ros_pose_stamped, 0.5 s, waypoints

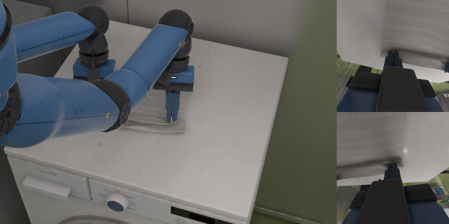R 573 -311 886, -35 -8 -93, 22 -97 0, 3. L 537 -125 887, -27 -6 -96, 23 -97 0, 6. Camera -246 -562 1820, 65 21 -73, 31 -95 1
right_pose: {position: {x: 0.5727, y: -0.3108, z: 0.8865}, orientation: {x: 0.977, y: 0.111, z: -0.181, w: 0.021}}
right_gripper: {position: 0.0026}
left_pose: {position: {x: 0.5368, y: -0.1251, z: 0.8868}, orientation: {x: 0.983, y: 0.113, z: -0.141, w: 0.016}}
left_gripper: {position: 0.0062}

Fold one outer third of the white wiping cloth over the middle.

right_pose: {position: {x: 0.5728, y: -0.3108, z: 0.8865}, orientation: {x: 0.977, y: 0.111, z: -0.181, w: 0.021}}
right_gripper: {position: 0.0146}
left_pose: {position: {x: 0.5371, y: -0.1251, z: 0.8867}, orientation: {x: 0.984, y: 0.113, z: -0.139, w: 0.016}}
left_gripper: {position: 0.0212}
